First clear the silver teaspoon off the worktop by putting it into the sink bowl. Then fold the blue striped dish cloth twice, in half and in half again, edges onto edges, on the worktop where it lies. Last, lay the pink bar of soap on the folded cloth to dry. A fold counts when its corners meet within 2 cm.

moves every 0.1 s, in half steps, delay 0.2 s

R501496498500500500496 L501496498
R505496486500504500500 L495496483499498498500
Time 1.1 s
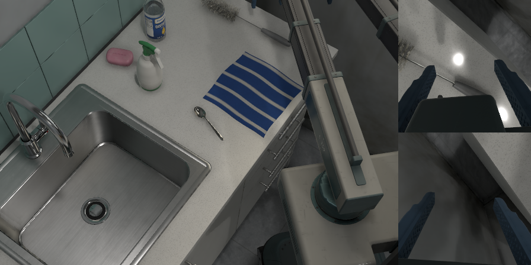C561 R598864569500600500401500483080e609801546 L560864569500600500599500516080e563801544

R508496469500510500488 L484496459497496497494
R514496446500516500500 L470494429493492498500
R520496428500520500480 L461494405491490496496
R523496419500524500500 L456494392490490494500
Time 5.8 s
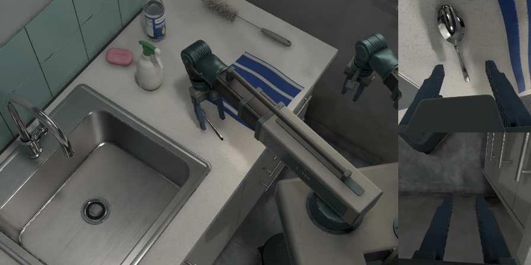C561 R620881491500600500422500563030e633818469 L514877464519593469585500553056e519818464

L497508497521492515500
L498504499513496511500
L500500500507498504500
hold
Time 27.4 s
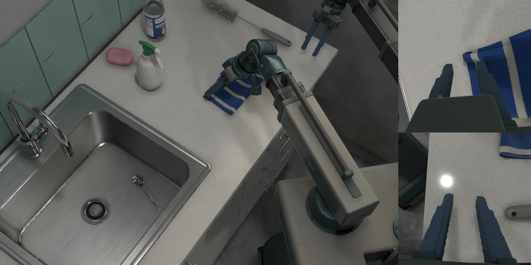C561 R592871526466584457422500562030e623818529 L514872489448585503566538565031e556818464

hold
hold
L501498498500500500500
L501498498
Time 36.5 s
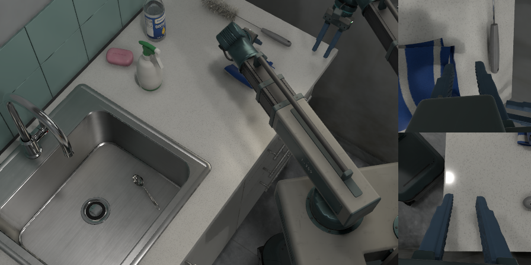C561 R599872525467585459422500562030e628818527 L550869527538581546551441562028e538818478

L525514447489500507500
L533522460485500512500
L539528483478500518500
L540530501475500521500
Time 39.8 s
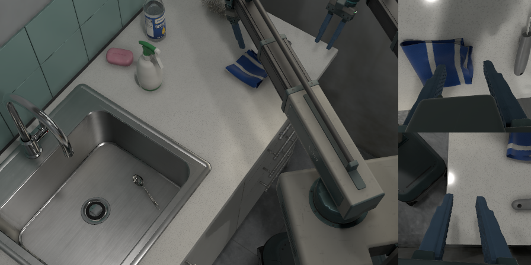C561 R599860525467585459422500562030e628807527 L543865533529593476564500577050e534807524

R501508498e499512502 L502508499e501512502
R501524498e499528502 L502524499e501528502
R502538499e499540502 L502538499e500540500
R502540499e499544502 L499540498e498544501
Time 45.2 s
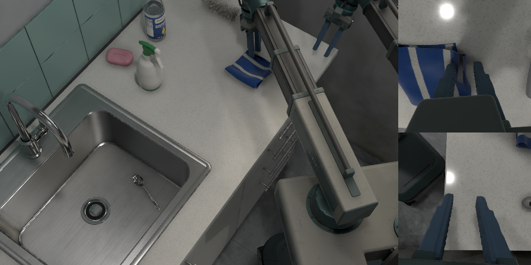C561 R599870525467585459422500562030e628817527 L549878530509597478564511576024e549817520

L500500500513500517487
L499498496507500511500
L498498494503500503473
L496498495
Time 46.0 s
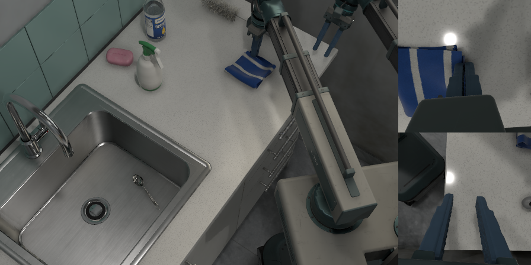C561 R599870525467585459422500562030e628817527 L549880530494599491563511577002e558817511

hold
hold
L501494496491502507500
L498490494483502515500
L495486495480500518500
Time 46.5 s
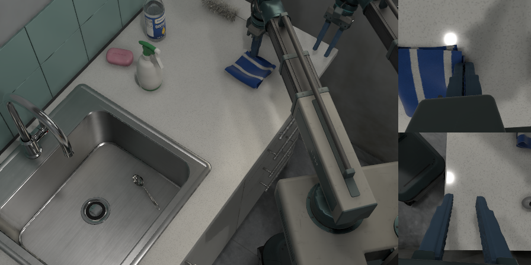C561 R599870525467585459422500562030e628817527 L548879530493599490563512576002e558817511

L490482494478500517500
L483478490475500515500
L480478487476500511500
L483486490486498502500
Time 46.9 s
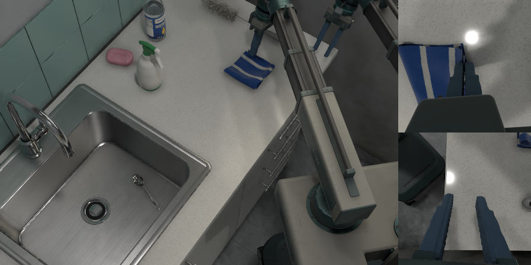C561 R599870525467585459422500562030e628817527 L547877529481595475561531573002e562817518

L491498496498498494500
L498510501511500487500
L505514503518500483500
L507512502519498485500
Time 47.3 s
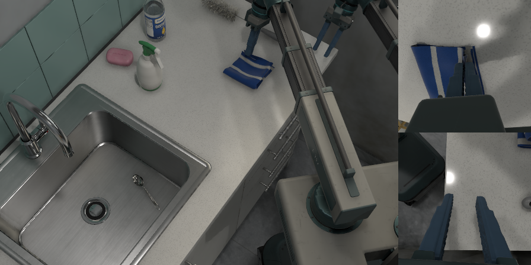C561 R599870525467585459422500562030e628817527 L544876528482593468561536571002e560817523

L505508503516498489500
L502502499509500493500
hold
hold
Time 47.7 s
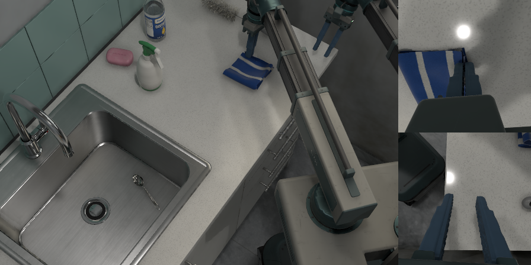C561 R599870525467585459422500562030e629817527 L544878529492598479563521575002e556817517

hold
L502496499501500502523
L504496501500498500500
L508498508500496485500
L511498516501496473500
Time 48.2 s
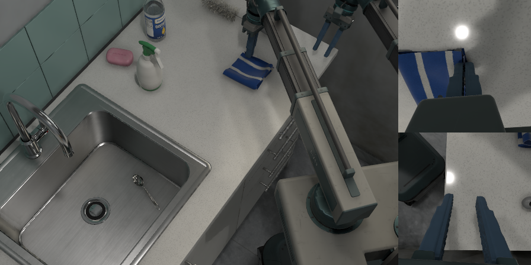C561 R599870525467585459422500562030e628817527 L545878529492598480563521575002e555817516

L511498518507498471500
L512496515510498476500
L511496511511498487500
L508498508510500497500
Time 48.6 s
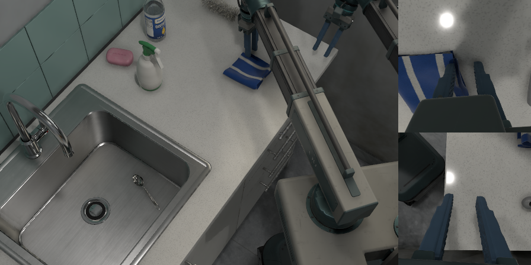C561 R599870525467585459422500562030e628817527 L547879532510598482564508576025e549817519

L505498503506500500500
hold
hold
hold
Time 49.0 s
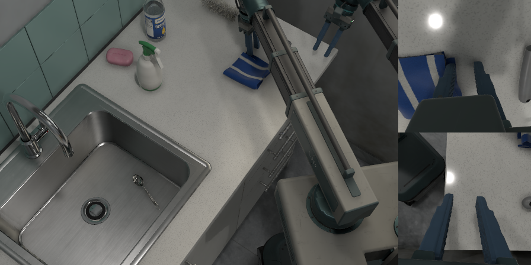C561 R599870525467585459422500562030e629817527 L548879534513598488564501577025e547817517

hold
R499488498e499492502 L502488499e501492502
R499474498e499476502 L502474499e501476502
R501458498e499464504 L501458498e499464502
R501452498e501456502 L501452498e498456501
R502456499e499460502 L499456498e498460501
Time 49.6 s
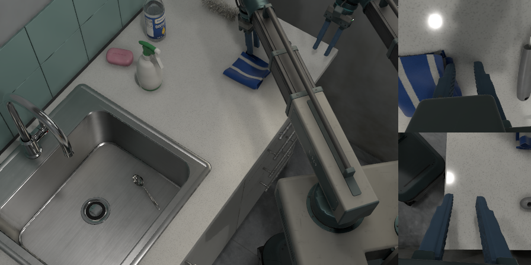C561 R599868525467585459422500562030e628815527 L548877534513598488564501577025e547815517

R502470499e499472502 L499470498e498472501
hold
L502496499
R499498498
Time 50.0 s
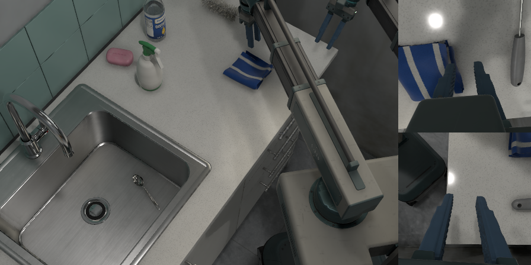C561 R599860525467585459422500562030e628807527 L548869534513598488564501577025e547807517

hold
hold
L474496497499500498504
L449494495499500496507
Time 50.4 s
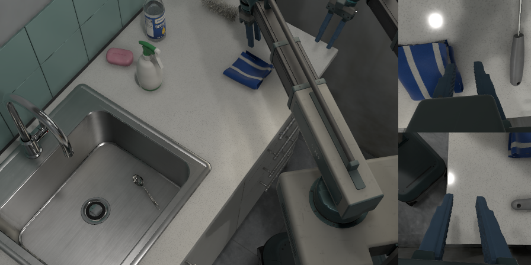C561 R599860525467585459422500562030e628807527 L548869534513598488564501577025e547807517

L441494496
L451494495499500498500
L472494495499500498500
hold
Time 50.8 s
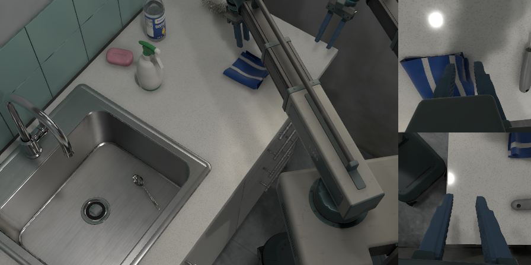C561 R599860525467585459422500562030e628807527 L538868534515598487564500577027e539807518

hold
hold
hold
hold
L474498495502500501500
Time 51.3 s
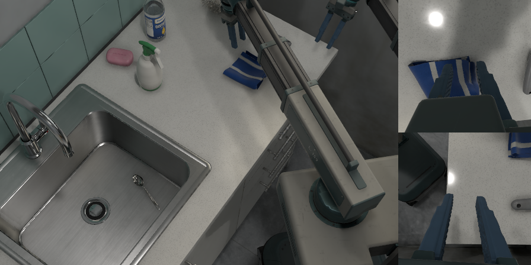C561 R599860525467585459422500562030e628807527 L536868533516598487564500577032e535807518

L442498491502502501500
L412498489503502503500
L395500489504502505503
L389500487504502505500
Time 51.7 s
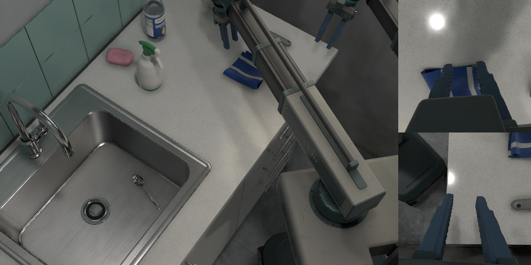C561 R599860525467585459422500562030e628807527 L527868532515598488564499577032e530807517

L389500487504502505505
L387500490506502507500
L387500490506502507503
L387498490504500507500
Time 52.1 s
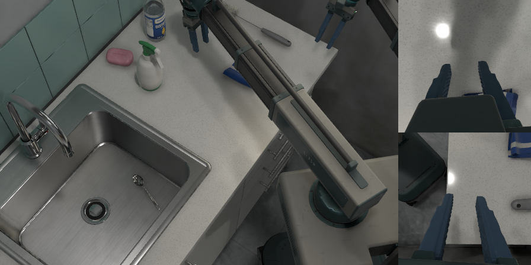C561 R599860525467585459422500562030e628807527 L503869530512599491566499576037e511807515

L388498492504498507506
L389498495505486509500
L388498500505472511511
L388496500506460513500
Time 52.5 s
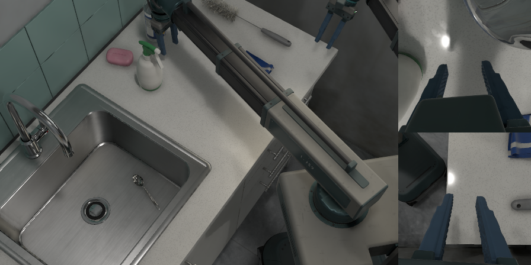C561 R599860525467585459422500562030e628807527 L478869529507600495564500576046e491807512

L389496497507452511513
L402496490504458507500
L417496484503468503510
L438496480501480502500
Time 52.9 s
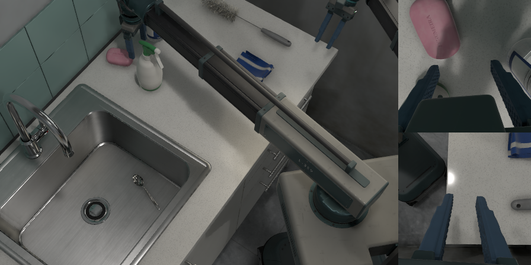C561 R599860525467585459422500562030e628807527 L453870529501600500538500592070e472807511

L457496479500488500500
L480496487500494500500
hold
hold
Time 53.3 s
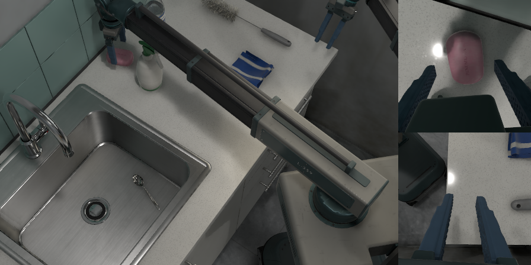C561 R599860525467585459422500562030e628807527 L440870526500600500525500597080e459807508

hold
R504502499 L502500499
R504514499e501518502 L502514499e501518502
R501530498e499534502 L502530499e501534502
R501540498e498542501 L502538499e502542499
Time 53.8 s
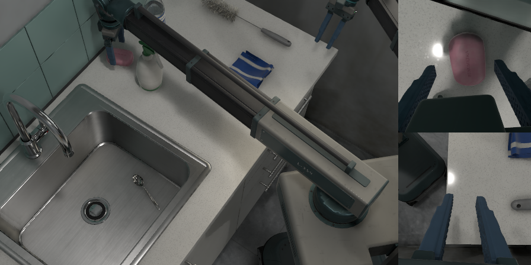C561 R599860525467585459422500562030e628807527 L440870525500600500525500597080e458807507

R502538499e499542502 L501538498e502542499
R502526499e499530502 L503526497e502530499
R501510498
L502496499
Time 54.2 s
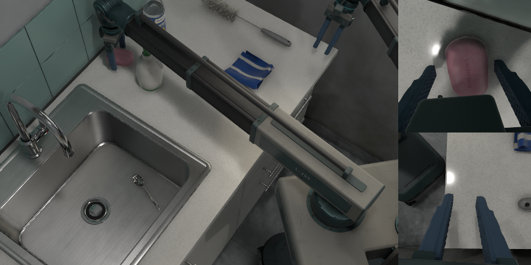C561 R599868525467585459422500562030e628815527 L440878525500600500525500597080e458815507

hold
hold
L502496499500500500490
R504496499 L502496501501496502500
L503496503501494502460
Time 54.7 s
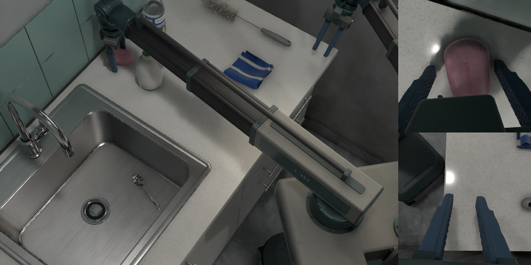C561 R599870525467585459422500562030e628817527 L440880526500600500525500597080e458817507

L505496503500496500460
L502496499500500500460
L502496499500500500490
L502496499500500500490
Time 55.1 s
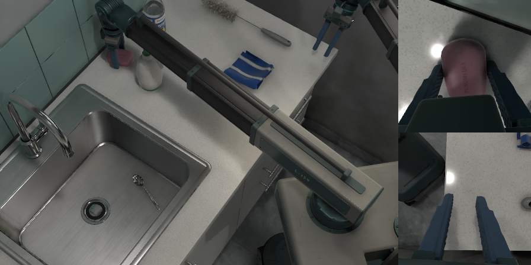C561 R599870525467585459422500562030e628817527 L441880526500600500522500598056e459817508

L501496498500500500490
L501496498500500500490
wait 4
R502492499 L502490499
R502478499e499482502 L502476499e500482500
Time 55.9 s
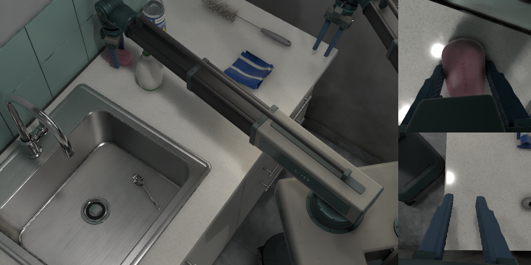C561 R599870525467585459422500562030e628817527 L440880526500600500522500598054e459817508

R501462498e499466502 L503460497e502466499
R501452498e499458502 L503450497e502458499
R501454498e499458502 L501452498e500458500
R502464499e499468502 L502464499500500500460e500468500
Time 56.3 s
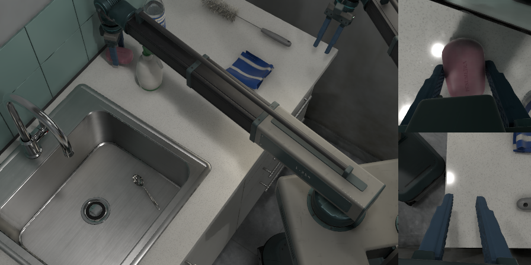C561 R599865525467585459422500562030e628813527 L441875526500600500522500598055e459813508

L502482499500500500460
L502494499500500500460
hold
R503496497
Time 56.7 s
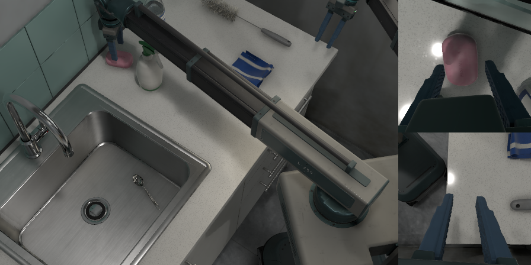C561 R599860525467585459422500562030e628806527 L441869526500600500522500598055e459806508

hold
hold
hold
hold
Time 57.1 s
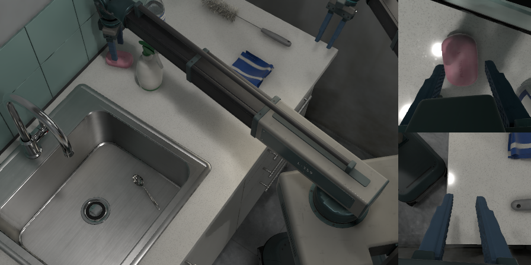C561 R599860525467585458422500562030e628806527 L440869526500600500522500598054e458806508

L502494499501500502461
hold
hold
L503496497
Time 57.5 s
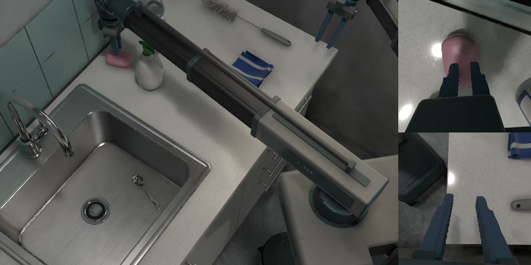C561 R599860525467585459422500562030e628806527 L440869526499600500522500598015e459806508

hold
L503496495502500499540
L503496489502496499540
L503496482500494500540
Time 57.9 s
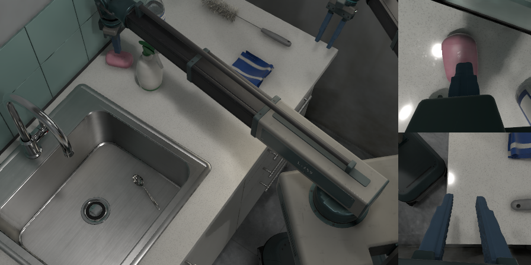C561 R599860525467585459422500562030e628806527 L441869526499600500522500598000e459806508

L503496489500496500540
L503496495500498500540
L502496499500500500540
L502496499500500500540
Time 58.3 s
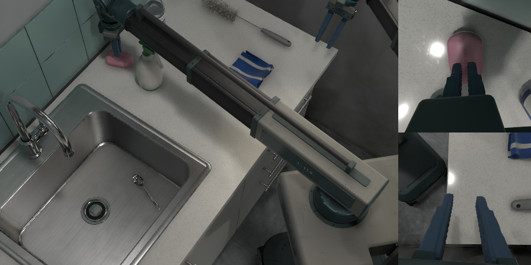C561 R599860525467585459422500562030e628806527 L441869524500600500519500598014e459806506

L502496499500500500540
L501496498500500500529
hold
hold
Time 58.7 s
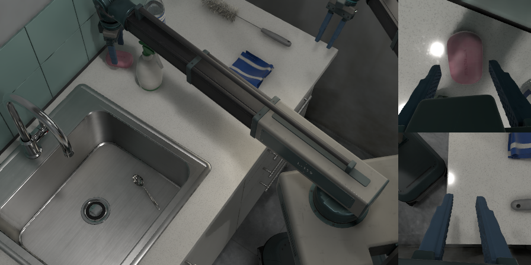C561 R599860525467585459422500562030e628806527 L441869524500600500519500598072e459806506

hold
R502500499 L504498499
R502510499e499514502 L504508499e502514499
R501526498e499530502 L502524499e500530500
R501538498e498540501 L502538499e500540500
R502542499e499544502 L502542499e500544500
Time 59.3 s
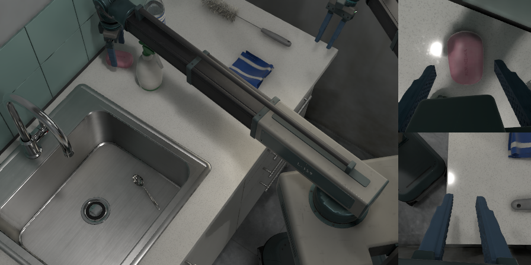C561 R599861525467585459422500562030e628807527 L441870524500600500519500598079e459807506

R502536499e499540502 L501534498e500540500
R503520497e501524502 L501518498e500524500
R503504497
hold
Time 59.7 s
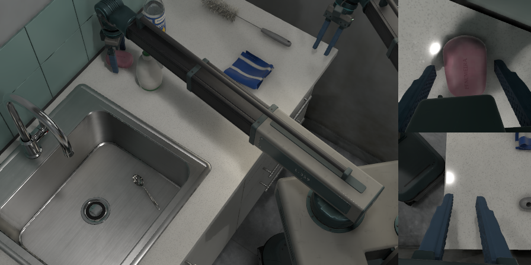C561 R599870525467585459422500562030e628816527 L441879524500600500519500598079e459816506

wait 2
L502496499500500500460
L502496499500500500460
L502496499501500502460
hold
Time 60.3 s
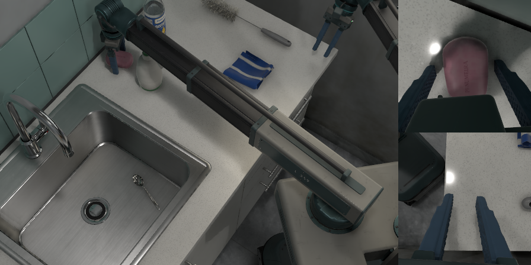C561 R599871525467585459422500562030e628817527 L441880524500600500519500598079e459817506

L504496499500500500460
L502496499500500500460
L502496499500500500490
L501496498500500500490
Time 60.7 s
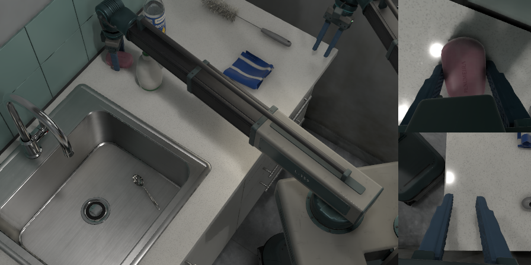C561 R599871525467585459422500562030e628817527 L441880524499600500519500598054e459817506

L501496498500500500490
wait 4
R502492499 L502490499
R502478499e499482502 L502478499e500482500
R501462498e499466502 L504460499e500466500
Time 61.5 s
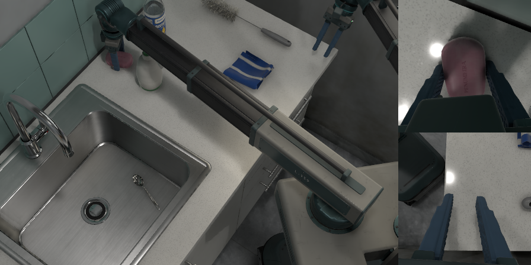C561 R599871525467585459422500562030e628817527 L441880524499600500519500598053e459817506

R503452497e499458502 L503450497e500458500
R503452497e499456502 L503450497e500456500
R502464499e499466502 L502462499e500466500
R502480499e499484502 L502480499e498484501
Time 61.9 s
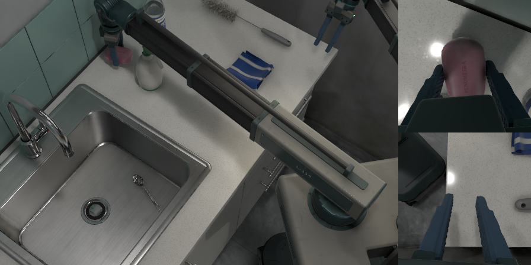C561 R599863525467585459422500562030e628811527 L441873524500600500519500598053e459811506

R502494499
hold
hold
hold
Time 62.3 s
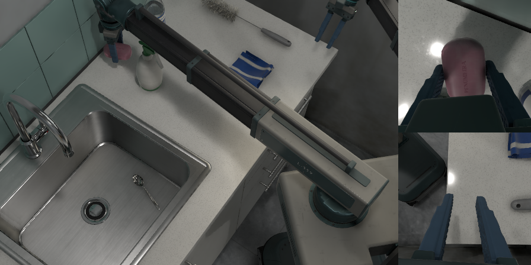C561 R599860525467585459422500562030e628806527 L441869524500600500519500598053e459806506

L511494501500506500500
L521494507500516500500
L534494511500526500500
L547494512500530500500
L564494514500532500500
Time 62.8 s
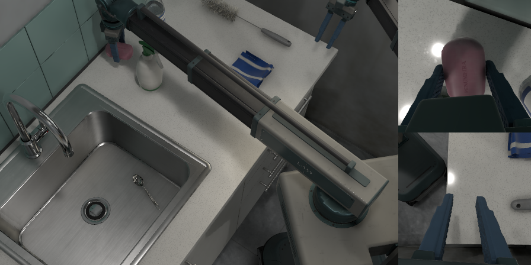C561 R599860525467585459422500562030e628806527 L443869525500600500525500597053e461806507

L578494514500530500500
L586494510502524499500
L588494505502518499500
L590496502500514500500
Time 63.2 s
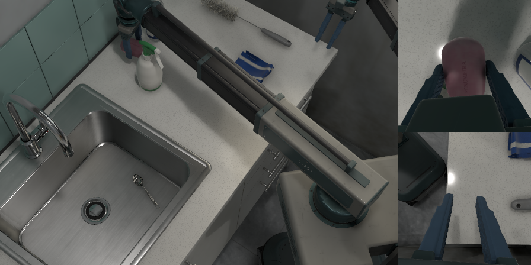C561 R599860525467585459422500562030e628806527 L456869528500600500546500589053e473806509

L592496502500510500500
L591496500499506498500
L588496496499504498500
L590496496
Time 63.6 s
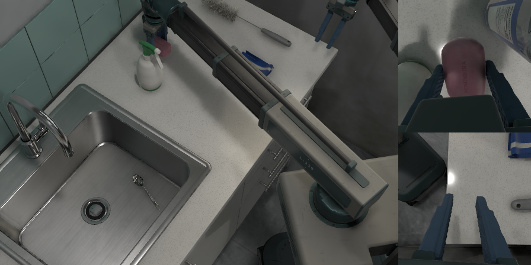C561 R599860525467585459422500562030e628806527 L475869529500600501556500583053e490806508

L592496493
L589496492
L589496490
L588496488500502500500
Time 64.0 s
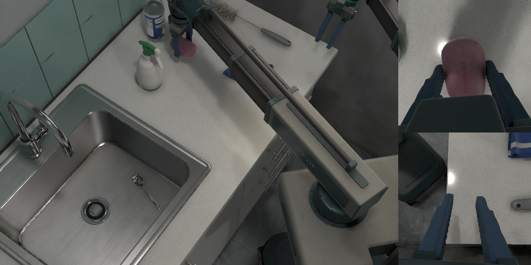C561 R599860525467585459422500562030e628806527 L494869528500600500557500582053e508806506

L587496486
L589496484
L588496480
L587496478
